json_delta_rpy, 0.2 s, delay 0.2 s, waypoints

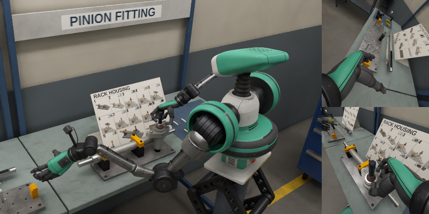R 372 58 162, -15 48 -87, 95 30 1, 22, tips 17 21 106, 17 73 108, 6 44 74, -10 40 65, -22 40 59. L 525 608 163, 88 -3 -48, 13 -95 30, 96, tips 15 12 123, 21 -106 124, 4 -106 125, -13 -107 122, -28 -104 102. Base. Camera -489 1260 1091, 51 -71 -49, -78 -62 8

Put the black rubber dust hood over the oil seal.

{"right": {"position": {"x": 11.7, "y": -36.1, "z": 14.5}, "rotation": {"roll": 0.0, "pitch": 0.1, "yaw": 0.0}, "grip": 0.24, "thumb": {"thumb_x": -0.1, "thumb_y": 0.1, "thumb_z": 1.2}, "index": {"index_x": 0.7, "index_y": 0.9, "index_z": 0.6}, "middle": {"middle_x": 0.0, "middle_y": 0.3, "middle_z": -0.6}, "ring": {"ring_x": 0.0, "ring_y": 1.0, "ring_z": 1.3}, "little": {"little_x": 0.2, "little_y": 0.0, "little_z": 0.1}}, "left": {"position": {"x": -0.3, "y": -0.2, "z": 0.3}, "rotation": {"roll": 0.1, "pitch": 0.0, "yaw": 0.0}, "index": {"index_x": 0.0, "index_y": 0.1, "index_z": 0.0}, "middle": {"middle_x": 0.0, "middle_y": 0.1, "middle_z": 0.0}}, "base": {"forward": 0.0, "left": -0.2, "turn_left": 0.0}}
